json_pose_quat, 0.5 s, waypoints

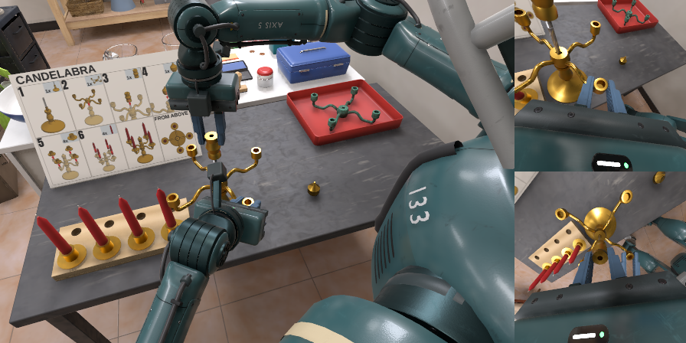R 489 31 262, 0 1 -100, -76 -65 0, 26. L 385 42 162, 38 -72 -57, -88 -47 0, 23. Base. Camera 91 284 635, 52 -48 -71, -70 -72 -3
{"right": {"position": [0.489, 0.031, 0.262], "rotation": [0.003, -0.908, 0.419, 0.001], "gripper": 0.026}, "left": {"position": [0.385, 0.042, 0.162], "rotation": [0.239, 0.761, -0.456, 0.395], "gripper": 0.023}, "base": [0.000, 0.000, 0.000]}

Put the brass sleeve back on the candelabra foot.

{"right": {"position": [0.490, 0.032, 0.252], "gripper": 0.000}, "left": {"gripper": 0.001}}
